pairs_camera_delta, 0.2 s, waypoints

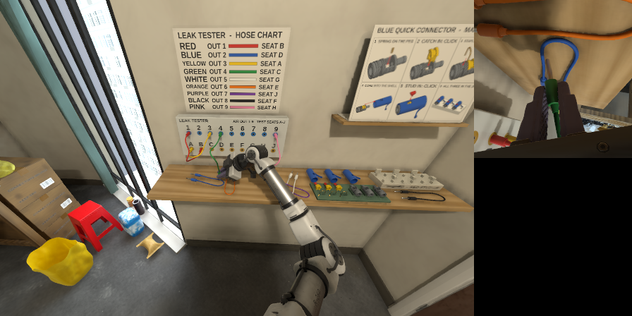R -77 74 722, -67 39 63, -5 82 -57, 13. Base. Camera 1365, 0 -84 -54

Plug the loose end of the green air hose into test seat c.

position x=-19 y=-16 z=-2 rotation rx=+16.5 ry=+1.4 rz=-0.3 grip=-13 | base forward=+0 left=+0 turn_left=+0.0
